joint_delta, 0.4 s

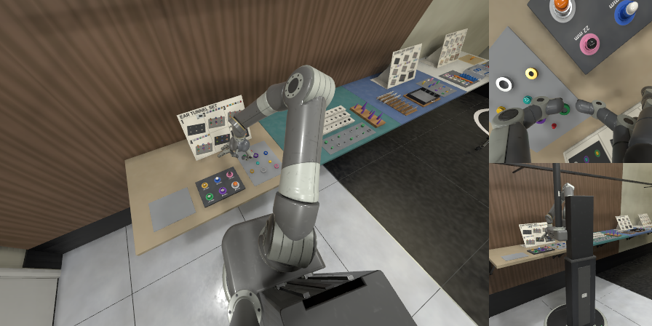R joints 29 49 36 106 -55 46 -37, 594 -3 71, 1 1 -100, 54 84 2, 18, tips 0 -23 157, 30 122 159, 0 18 159, -30 123 159. Torso joints 863. Base. Camera 9 137 871, 55 -16 -82, -28 -96 0

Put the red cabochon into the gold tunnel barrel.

R554568518371475583273494t500502500i500503498m500498500r500502498 T499
